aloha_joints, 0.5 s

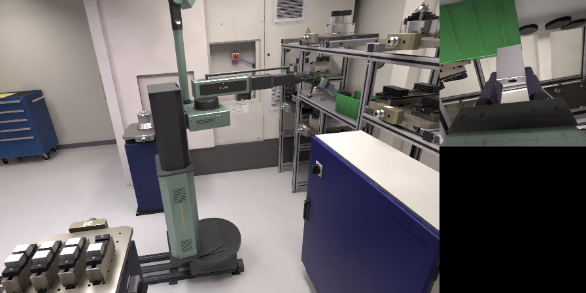R joints 1 120 120 0 -25 -1, 855 -17 470, 90 -2 -43, 2 100 -1, 44. Torso joints 836. Base. Camera -262 -1461 836, 23 89 -40, 96 -27 -6
[0.022, 0.120, 0.120, 0.001, -0.444, -0.014, 0.47, 0.836, 0.000, 0.000, 0.000]

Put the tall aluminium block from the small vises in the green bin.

[0.088, 0.170, 0.170, -0.012, -0.471, -0.009, 0.37, 0.836, 0.000, 0.000, 0.000]
